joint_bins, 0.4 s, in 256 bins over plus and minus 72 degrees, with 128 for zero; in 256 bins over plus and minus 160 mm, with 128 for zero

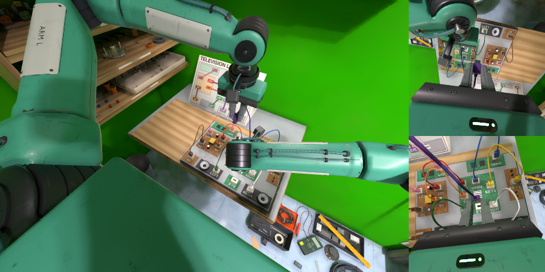R joints 85 3 -108 109 43 -89 -66, 507 92 167, 62 -1 -79, -1 -100 1, 17. L joints 122 41 -110 122 107 -78 75, 479 153 371, 8 0 -100, 1 100 0, 17. Torso joints 757. Base. Head 32 50. Camera 121 43 704, 54 34 -77, 53 -85 0

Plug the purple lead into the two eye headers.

120 126 121 121 121 133 130 0 119 136 117 134 104 139 128 0 128 128 128 128 128 128
